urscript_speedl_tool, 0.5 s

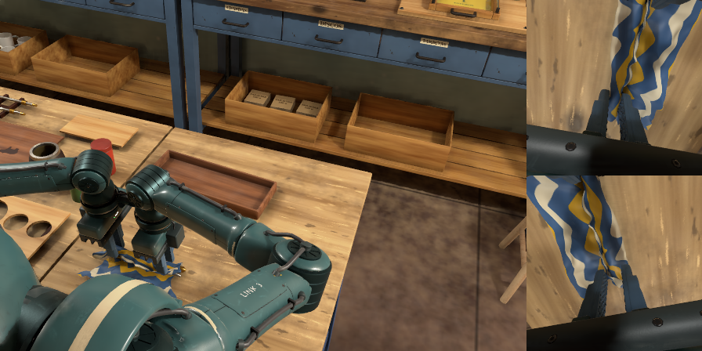R -163 779 677, 3 100 8, 32 -9 94, 20. L -268 780 713, 3 100 8, -33 9 -94, 14. Base. Camera 816, 2 63 77, 100 -4 0

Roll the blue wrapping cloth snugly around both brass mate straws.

speedl(in_tool([0.000, 0.000, 0.000, 0.00, 0.00, 0.00]), a=5) # right
rq_move(210) # right
speedl(in_tool([-0.003, 0.014, 0.006, 0.29, 0.00, 0.00]), a=5) # left
rq_move(230) # left
set_base([0.000, 0.000, 0.000])
